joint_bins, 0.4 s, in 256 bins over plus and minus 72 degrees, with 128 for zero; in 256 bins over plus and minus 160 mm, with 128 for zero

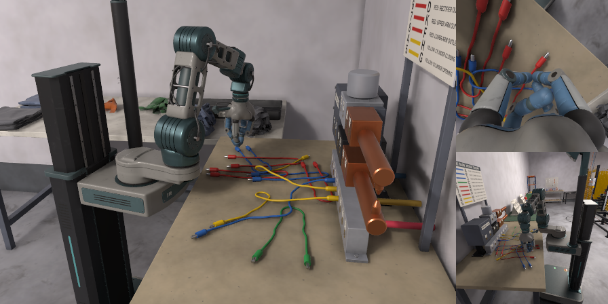R joints 4 -82 13 110 -4 58 -9, 284 334 77, -4 0 -100, -1 100 0, 5, tips 0 -12 157, 13 0 158, 0 12 158, 23 0 98. Torso joints 555. Base. Camera 758 -962 601, -35 86 -38, 93 36 -2

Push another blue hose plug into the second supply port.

134 120 137 126 127 121 122 7 128 128 128 128 128 128 128 128 128 128 128 128 128 128 128 128
